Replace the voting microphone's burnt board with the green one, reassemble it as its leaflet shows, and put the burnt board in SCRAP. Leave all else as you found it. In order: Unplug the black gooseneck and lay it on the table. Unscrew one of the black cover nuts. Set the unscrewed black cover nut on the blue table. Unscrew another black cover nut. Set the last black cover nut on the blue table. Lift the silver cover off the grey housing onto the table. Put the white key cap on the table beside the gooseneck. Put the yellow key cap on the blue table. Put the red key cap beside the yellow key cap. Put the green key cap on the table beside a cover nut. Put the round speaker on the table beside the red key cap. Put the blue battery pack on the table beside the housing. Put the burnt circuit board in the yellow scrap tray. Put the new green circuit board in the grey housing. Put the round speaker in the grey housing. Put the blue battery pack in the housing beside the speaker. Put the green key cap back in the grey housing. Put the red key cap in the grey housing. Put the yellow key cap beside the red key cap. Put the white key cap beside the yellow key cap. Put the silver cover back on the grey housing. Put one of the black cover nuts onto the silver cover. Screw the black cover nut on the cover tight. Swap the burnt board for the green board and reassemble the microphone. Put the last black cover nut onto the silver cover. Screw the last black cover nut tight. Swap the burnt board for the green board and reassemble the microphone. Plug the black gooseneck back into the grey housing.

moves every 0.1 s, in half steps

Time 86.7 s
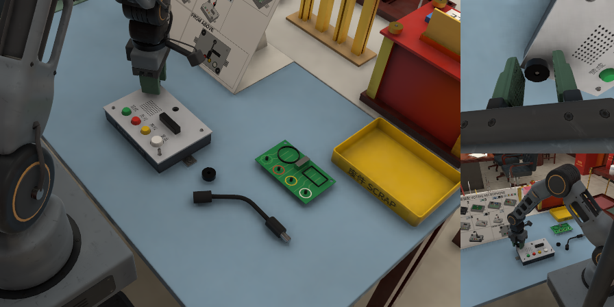C549 R469685459500600500481500402036e451574404

hold
hold
hold
R500500500500492500500
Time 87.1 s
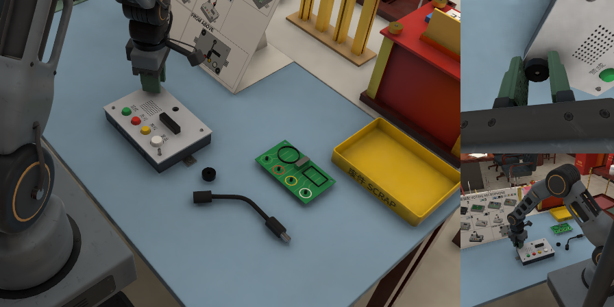C549 R469685459500600500481500402027e451574404

R500500500500454500500
R500500500500412500500
R500500500500394500500
R500500500500392500500
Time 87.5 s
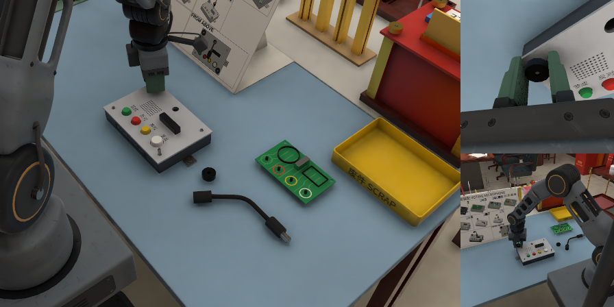C549 R469685460500600500536500407027e451574404

R500500500500392500500
R501500498500392500500
R501500498500392500500
R501500498500390500500
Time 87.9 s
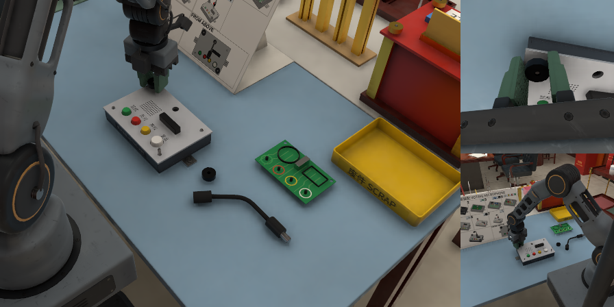C549 R469685460500600500593500463027e451574404

R501500498500390500500
R501500498501392498500
R501500498501390498500
R501500498500390500500
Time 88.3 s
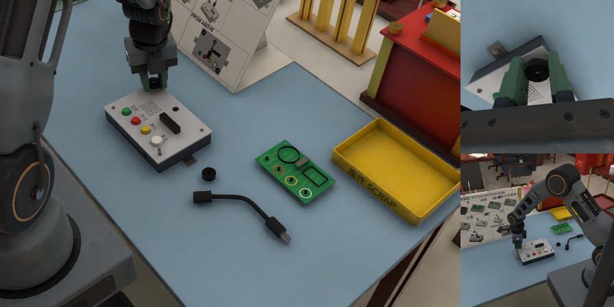C549 R469685460500600500594500535027e451574404

R501500498500392500500
R501500498501392498500
R501500498501390498500
R501500498501390498500
